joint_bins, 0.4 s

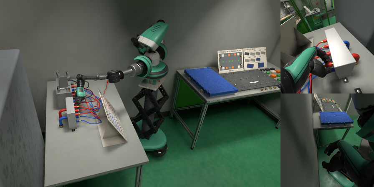R joints -13 139 30 137 -50 101 50, 251 -291 1140, 26 -42 -87, -94 -30 -13, 29, tips 15 25 124, 24 69 125, 6 68 125, -10 40 66, -21 39 59. L joints 107 75 -123 77 -119 95 -25, 401 658 981, 19 31 -93, 80 -59 -3, 16, tips 14 -30 124, 23 -60 125, 6 -62 125, -10 -43 56, -22 -42 51. Torso joints 321. Base. Camera -660 1736 2093, 33 -76 -56, -89 -45 8

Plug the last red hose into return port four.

128 129 128 128 128 128 128 76 128 128 128 128 128 128 128 128 128 128 128 128 128 128 128 125 136 136 139 139 134 184 61 128 131 128 128 126 128 128 126 128 128 128 128 128 128 128 128 128 128 128
